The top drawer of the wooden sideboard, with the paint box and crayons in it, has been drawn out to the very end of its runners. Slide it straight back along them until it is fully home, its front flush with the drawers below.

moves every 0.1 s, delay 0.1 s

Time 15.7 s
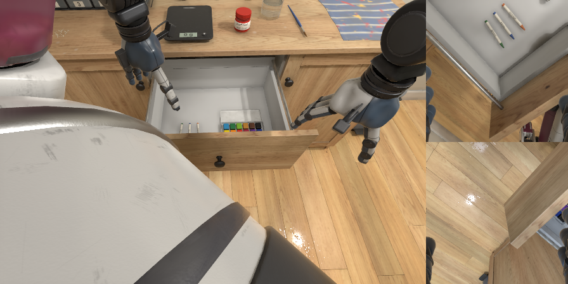C560 R561594305501600501430499572126t500425645i523574647m500574647r477574647e574484248 L461591344503600499573497431126t500576645i523426647m500426647r477426647e489468311 E543560

hold
R500495500 L500496500e492493499
R500486500501500499500e488486496 L500488500501500499500e479481496
R499475499e481477493 L499478500e472472492
R498470499501500499500e481476492 L499472499501500499500e476471489
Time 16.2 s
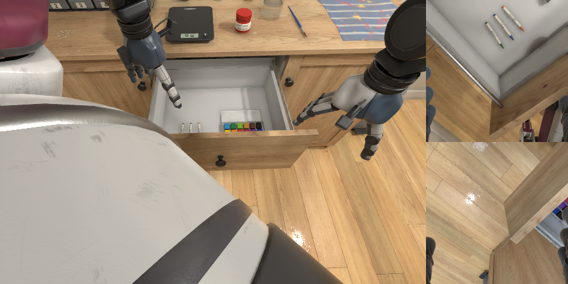C560 R563593307502600502430499572126t500425645i523574647m500574647r477574647e574484249 L462591346504600500573497432126t500576645i523426647m500426647r477426647e487468311 E543560

R500472500e484479493 L500472499e481473489
R501479500e487483495 L501477500e486477492
R500482500e489486497 L500481500e489481496
R500485500499500501500e490488498 L500483500499500501500e489482499
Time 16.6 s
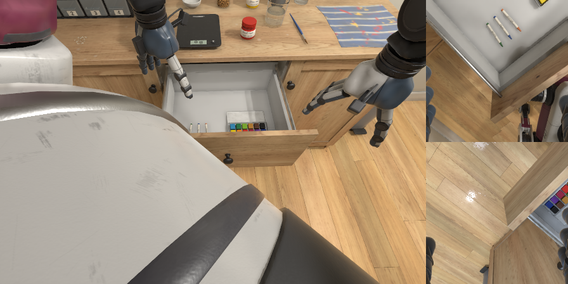C560 R570592314502600503430499572126t500425645i523574647m500574647r477574647e574485253 L469590353504600501573497431126t500576645i523426647m500426647r477426647e485466314 E543560

R501490500e491491501 L500488500e489485504
R501499500499500501500 L500496501499500501500e492493506
R500503501 L500501501
hold
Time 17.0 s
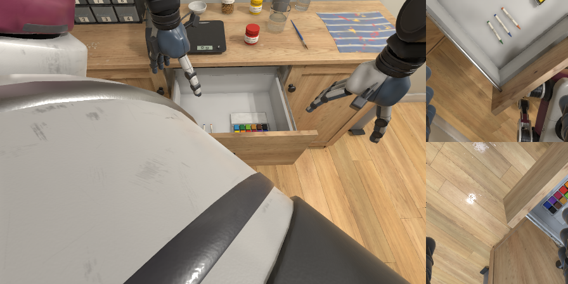C560 R575596319501600502430499572126t500425645i523574647m500574647r477574647e575489258 L474593358503600499573497432126t500576645i523426647m500426647r477426647e486468320 E543560

hold
hold
E457500
hold
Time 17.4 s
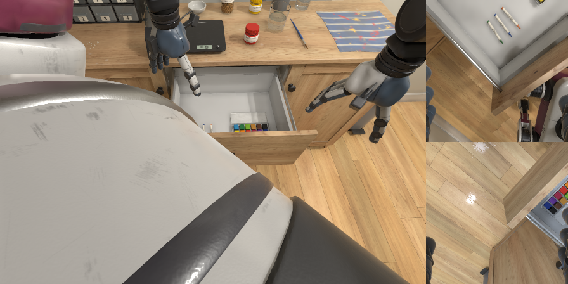C560 R573596319501600501430499571126t500425645i523574647m500574647r477574647e575489258 L472593357503600499573497432126t500576645i523426647m500426647r477426647e484468320 E543560

hold
hold
L500500500
hold
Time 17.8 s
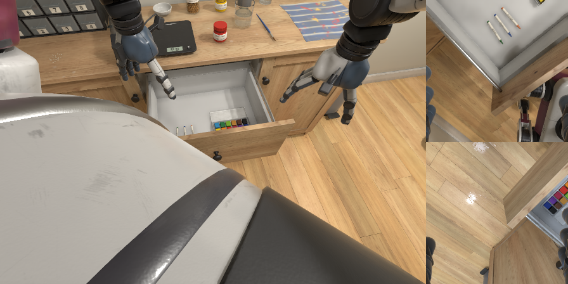C560 R561596329500600501421499561126t500425645i523574647m500574647r477574647e571489269 L455593352503600500582497443126t500576645i523426647m500426647r477426647e473468317 E535560

L501501499t500497500i500504500m500504500r500504500
L508505493500495500500t500488500i500512500m500512500r500512500
L518510485500489500500t500488500i500512500m500512500r500512500
L529517476500485500500t500490500i500511500m500511500r500511500
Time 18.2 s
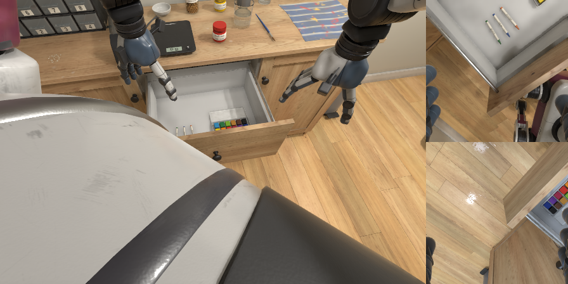C560 R561596329500600501420499560126t500425645i523574647m500574647r477574647e571489269 L457594351503600500584497446123t500572645i523431647m500431647r477431647e473468317 E534560

L536521470500482500500t500493500i500511500m500511500r500511500
L539523467501481499500t500494500i500511500m500511500r500511500
L539523467502482499500t500494500i500511500m500511500r500511500
L540524468503483499500t500493500i500511500m500511500r500511500
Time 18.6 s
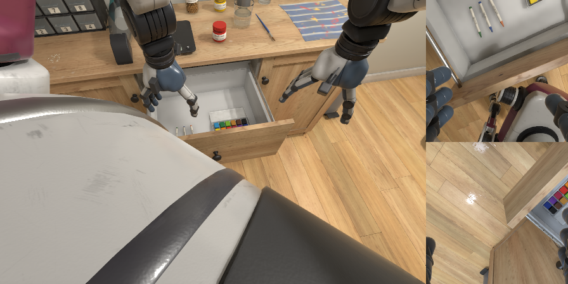C560 R561596329500600501420499560126t500425645i523574647m500574647r477574647e570489269 L473604338503600502596498471095t500560646i523447647m500447647r477447647e481471315 E534560

L540525468504485499500t500492499i500511500m500511500r500511500
L540527469505486499500t500491499i500511500m500511500r500511500e464530550
L539528473507486498500t500491500i500512500m500512500r500512500e480544550
L537534479510487498500t500490500i500512500m500512500r500512500
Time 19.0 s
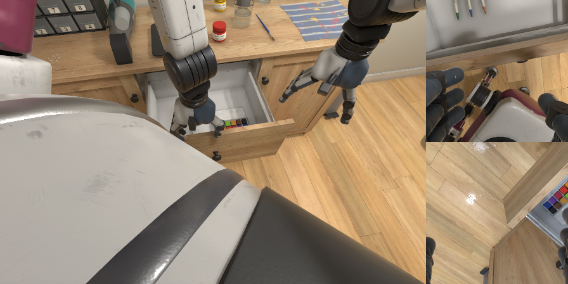C560 R561596328500600501420499560126t500425645i523574647m500574647r477574647e571489269 L491615324502600509600499493074t500552645i523460647m500460647r477460647e475478327 E534560

L535540485512488499500t500490500i500512500m500512500r500512500
L526546493514490500500t500490500i500512500m500512500r500512500
L516547502516491500500t500489500i500513500m500513500r500513500
L507539505516493500500t500488500i500513500m500513500r500513500
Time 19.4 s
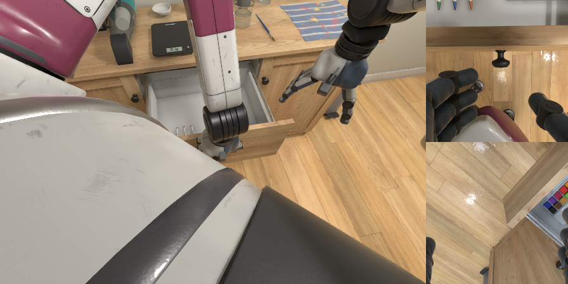C560 R561596329500600502420499560126t500425645i523574647m500574647r477574647e570489269 L503634319498596527599499510050t500541645i523474647m500474647r477474647e486503339 E534560

L502528506515495501500t500488500i500511500m500511500r500511500
L500516504510497501500t500488499i500506499m500506499r500506499
Lt500487499i500504499m500504499r500504499
Lt500487500
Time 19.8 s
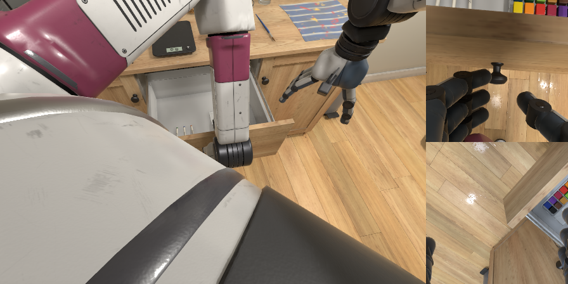C560 R561596329500600502420499561126t500425645i523574647m500574647r477574647e570489269 L504644322494590543598498517025t500528645i523485647m500485647r477485647e497521338 E534560

Lt500488500i500501500m500501500r500501500
Lt500495498i500504499m500504499r500504499
L500500503501501500500t500495500i500501500m500501500r500501500
L498500508t500492497i500504499m500504499r500504499
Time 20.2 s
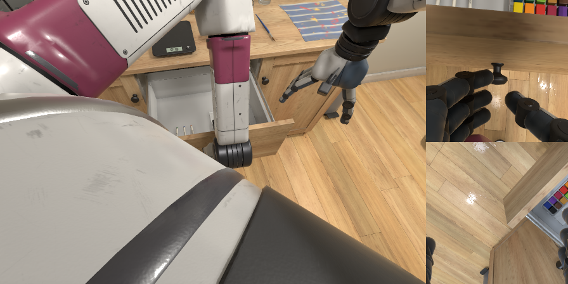C560 R561596329500600502420499561126t500425645i523574647m500574647r477574647e570489269 L504644322495590543598498517013t500518645i523487646m500487646r477487646e497522338 E534560

L497500513502500500500t500499501i500499501m500499501r500499501
L497500518502500500500t500496499i500502500m500502500r500502500
L496500522503500501500t500501502i500498501m500498501r500498501
L495499532505500501500t500501501
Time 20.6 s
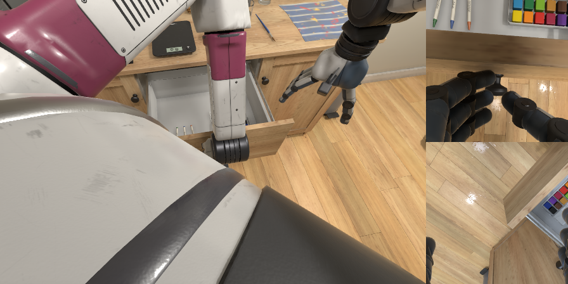C560 R561596329500600502420499561126t500425645i523574647m500574647r477574647e570489269 L503644326495589544599497516007t500514644i523489646m500489646r477489646e496521339 E534560

L493499542506500501500i500497501
L492499550507500501500i500497501
L491500556508500501500
L489500559509500501500i500497501e489498506
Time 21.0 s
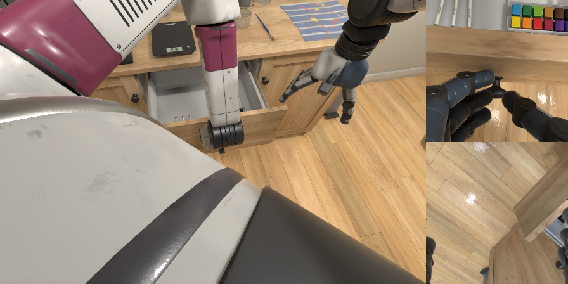C560 R561596329500600502420499560126t500425645i523574647m500574647r477574647e570489269 L501645340494587550599498517009t500514645i523488646m500488647r477488647e492520341 E534560

L489499561509500502500i500497501
L490498562509500502500
L490497562509500502500i500496502
L490498562509501502500
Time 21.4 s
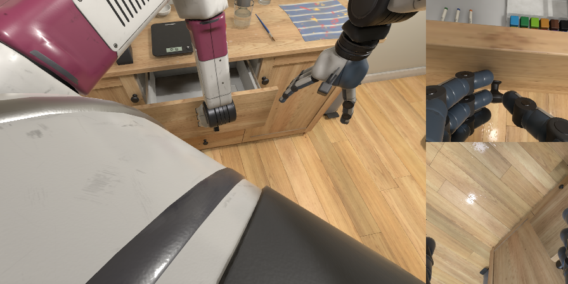C560 R561596329500600502420499560126t500425645i523574647m500574647r477574647e570489269 L497645366492580560599498517009t500515645i523487646m500488647r477488647e487520344 E534560

L490498562509501502500
L489499562509500501500
L488499558508500501500
L489498554508501502500
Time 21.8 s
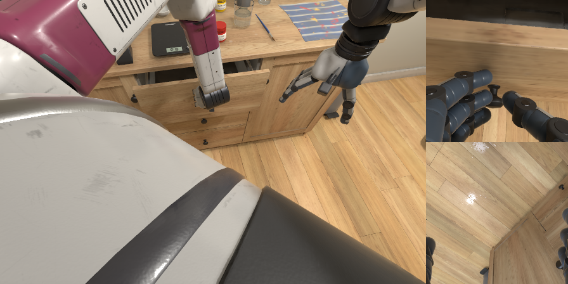C560 R561596329500600502420499560126t500425645i523574647m500574647r477574647e570489269 L493646389490573568599498517009t500515645i523487647m500488647r477488647e483524346 E534560

L491497546507501501500i500498501
L492497538
L494497529
L496497522i500497502
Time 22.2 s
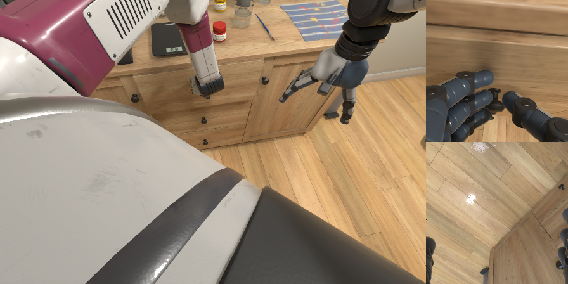C560 R561596329500600502420499560126t500425645i523574647m500574647r477574647e570489269 L489646405490568572599498516009t500515645i523488646m500488647r477488647e480528348 E534560

L497497517
L498498513
L498498511
Li500496502
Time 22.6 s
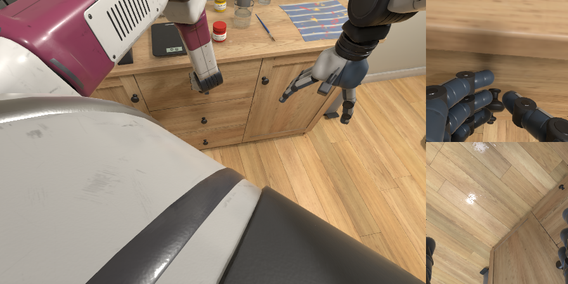C560 R561596329500600502420499561126t500425645i523574647m500574647r477574647e570489269 L489646409490568572599498516009t500515645i523488646m500488647r477488647e479529349 E534560

hold
Li500495503
hold
L500498506
L501497497
L503497485t500507500i500487503m500492500r500492500e507493497
L506498470t500516500i500478501m500484500r500484500
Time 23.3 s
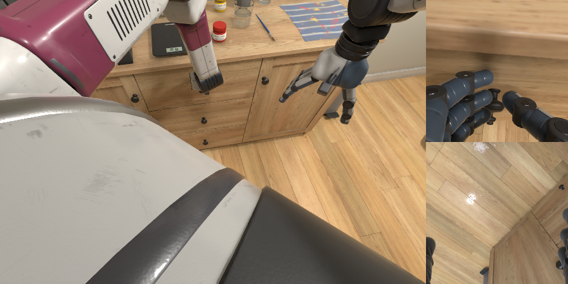C560 R561596329500600502420499560126t500425645i523574647m500574647r477574647e570489269 L489645409490567573599498516009t500515645i523486647m500488647r477488647e479529348 E534560

L508496461500500501500t500523500i500480499m500477500r500477500
L508494458t500528500i500479498m500473500r500473500
L508492459t500529500i500477498m500472500r500472500
L507491464500500500500t500527500i500473499m500472500r500472500
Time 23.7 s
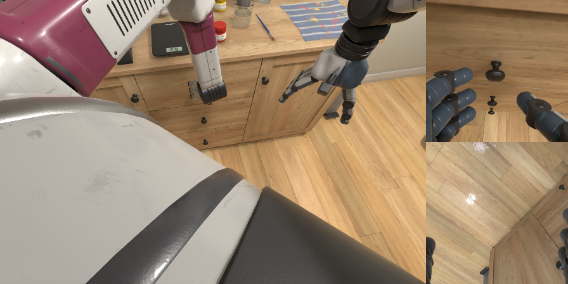C560 R561596329500600501420499560126t500425645i523574647m500574647r477574647e570489269 L492643394490567573599498516050t500534645i523464648m500466647r477466647e483524346 E534560

L505491473t500531499i500472499m500472499r500472499
L503494482t500526499i500478499m500478499r500478499
L502497490
L501499496i500494500m500493500r500493500
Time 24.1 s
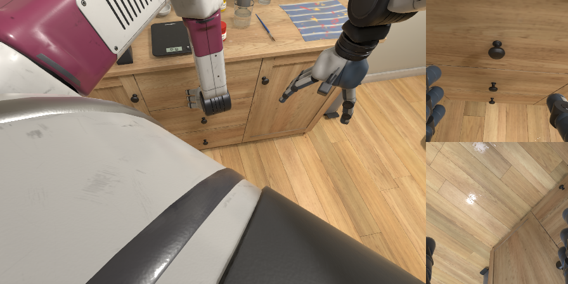C560 R561596329500600501420499561126t500425645i523574647m500574647r477574647e570489269 L494640382490567573599498516117t500567646i523432647m500433647r477433647e486521344 E534560

Li500498500
Lm500499500r500499500
hold
hold
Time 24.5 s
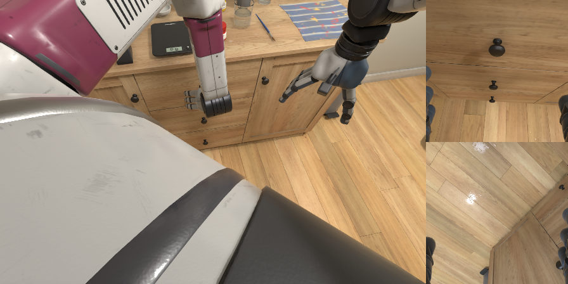C560 R561596329500600501420499560126t500425645i523574647m500574647r477574647e570489269 L494640380490567573599498516126t500576645i523426647m500425647r477425647e487520344 E534560

hold
hold
hold
hold
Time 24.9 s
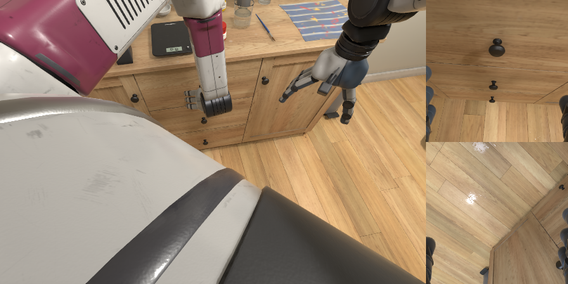C560 R561596329500600501420499561126t500425645i523574647m500574647r477574647e570489269 L494639380490567573599498516126t500576645i523426647m500426647r477426647e487520344 E534560

hold
hold
hold
hold
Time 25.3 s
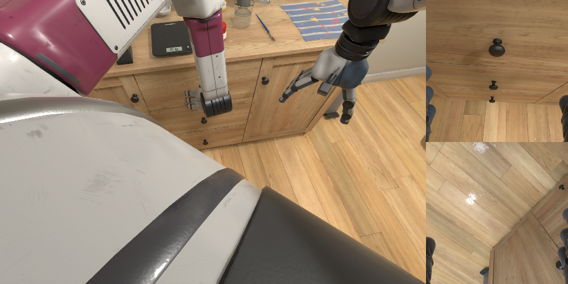C560 R561596329500600501420499561126t500425645i523574647m500574647r477574647e570489269 L494639381490567573599498516126t500576645i523426647m500426647r477426647e487520344 E534560

done
